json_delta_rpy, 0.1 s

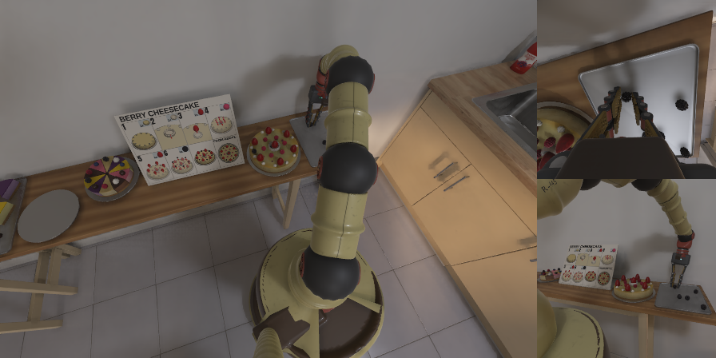R 620 -421 33, -6 15 -99, -42 -90 -11, 21. Base. Camera 37 152 865, 43 -24 -87, -49 -87 0

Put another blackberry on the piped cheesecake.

{"arm": {"position": {"x": 0.4, "y": 0.2, "z": 11.1}, "rotation": {"roll": -0.1, "pitch": -0.2, "yaw": -1.3}, "grip": 0.12}}
